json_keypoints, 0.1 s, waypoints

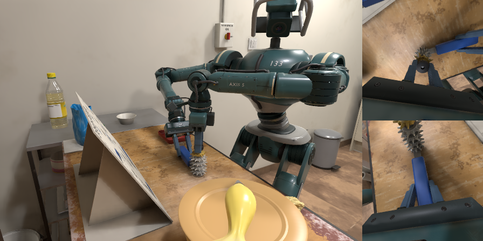R 439 -101 17, 25 59 -77, 92 -39 0, 34. L 492 21 101, 0 0 -100, -81 -58 0, 28. Base. Camera 986 483 414, -64 -70 -32, -74 67 0
{"right": {"points": [409.1, -172.0, 109.3, 414.8, -90.6, 17.4, 464.1, -111.6, 17.4]}, "left": {"points": [491.9, 21.0, 220.6, 472.3, 7.0, 100.6, 511.3, 34.9, 100.6]}, "base": [0.0, 0.0, 0.000]}

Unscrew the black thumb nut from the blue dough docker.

{"right": {"points": [408.9, -171.8, 109.9, 429.9, -97.0, 17.9, 448.4, -104.8, 18.0]}, "left": {"points": [491.7, 20.7, 220.6, 485.5, 13.0, 100.6, 498.1, 28.5, 100.6]}, "base": [0.1, 0.1, 0.000]}
